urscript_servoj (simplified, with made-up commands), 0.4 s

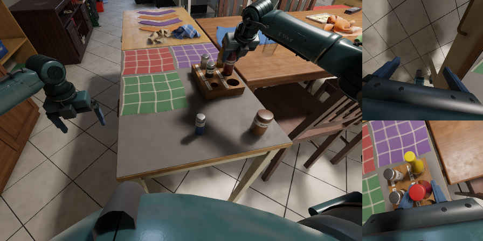R joints 81 49 -72 72 -114 72 -150, 653 -380 857, 49 -7 -87, -14 -99 0, 41. L joints 72 33 -73 78 74 -94 42, 543 195 755, 0 0 -100, 0 -100 0, 110. Torso joints 254. Base. Head -16 48. Camera 105 -22 1180, 64 -18 -74, -27 -96 0
right: servoj([1.4073, 0.8596, -1.2642, 1.2484, -1.9874, 1.2548, -2.6134])
right: rq_move(160)
left: servoj([1.2520, 0.5785, -1.2692, 1.3663, 1.2854, -1.6339, 0.7394])
left: rq_move(0)
set_torso([0.254])
set_base([0.000, 0.000, 0.0000])
set_head([-0.2761, 0.8372])

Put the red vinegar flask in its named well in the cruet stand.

right: servoj([1.3989, 0.8573, -1.2673, 1.2531, -1.9929, 1.2462, -2.6039])
right: rq_move(174)
left: servoj([1.2518, 0.5790, -1.2690, 1.3671, 1.2854, -1.6338, 0.7397])
